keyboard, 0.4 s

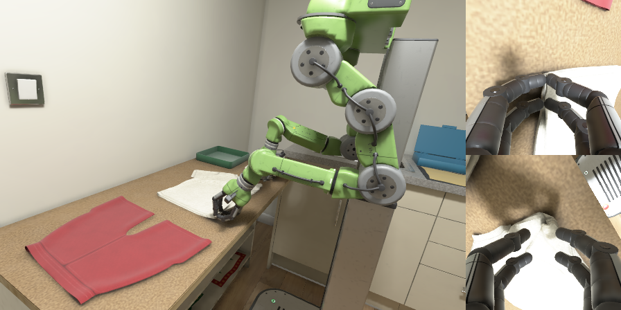R 163 399 1068, -19 98 11, 39 18 -90, 31, tips 18 -23 147, 18 23 147, -18 23 147, -18 -23 146. L 0 435 761, -44 87 24, -76 -50 41, 0, tips 19 9 144, 18 -4 142, -18 -6 143, -18 9 144. Base. Camera 466, 3 28 96, 100 -10 0

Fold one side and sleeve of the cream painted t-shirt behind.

R> a31 s5 k5 e14 l4 x1
